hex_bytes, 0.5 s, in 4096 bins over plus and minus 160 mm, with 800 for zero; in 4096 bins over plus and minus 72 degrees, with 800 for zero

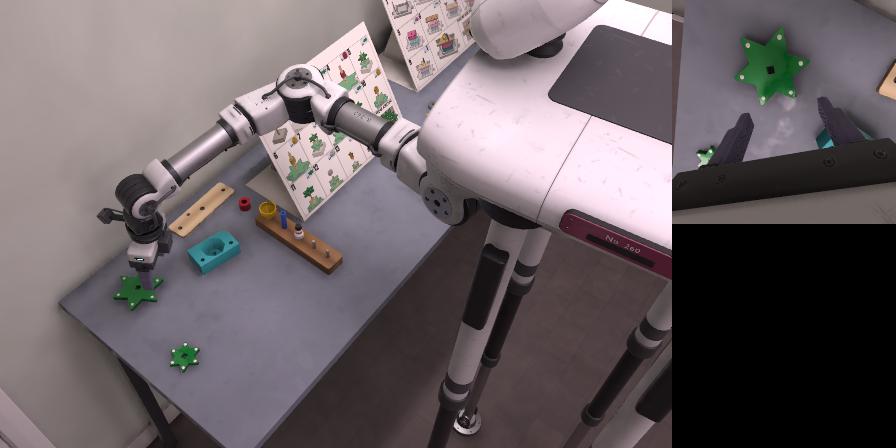R -393 1076 786, -11 99 1, 7 0 100, 77. Base. Camera 1948, -1 77 64, 100 1 0

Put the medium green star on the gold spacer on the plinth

88B7A085580881F8104C7800800800
